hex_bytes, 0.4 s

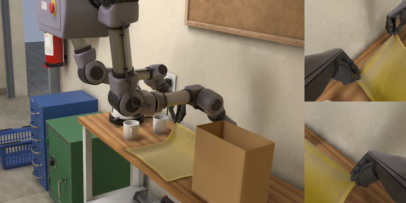R 285 599 1429, -4 100 8, 78 -2 62, 0, tips 14 39 124, 21 51 126, 5 52 126, -11 47 121, -28 48 110. L 134 599 1663, 5 95 -31, -99 1 -13, 0, tips 15 -38 125, 21 -52 126, 5 -51 126, -11 -47 122, -28 -49 110. Base. Camera 1453, 1 30 95, 100 -4 0

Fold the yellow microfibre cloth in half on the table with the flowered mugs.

89D4516A0771875765FFF8008008008008008008008008008008008008008008009EFB7072984E8718C2FFF8277497588008777B28008417D8800800800800800800800800800
